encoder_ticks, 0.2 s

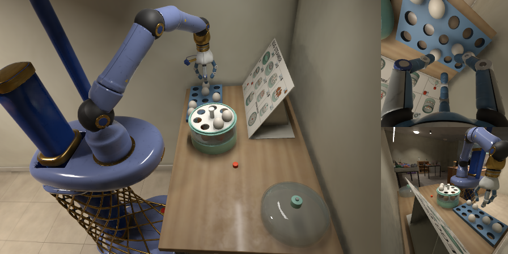R joints -49 49 18 71 -15 63 -27, 356 489 150, 0 -1 -100, -9 100 -1, 45, tips 0 -31 146, 27 15 147, -27 15 147. Torso joints 565. Base. Camera 518 -543 780, -20 72 -67, 98 15 -13
1495,2602,2253,2861,1873,2759,1736,45,0,-31,146,27,15,147,-27,15,147,565,0,0,2048

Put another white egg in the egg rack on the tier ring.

1452,2652,2239,2796,1877,2767,1802,46,0,-31,146,27,15,147,-27,15,147,565,0,0,2048
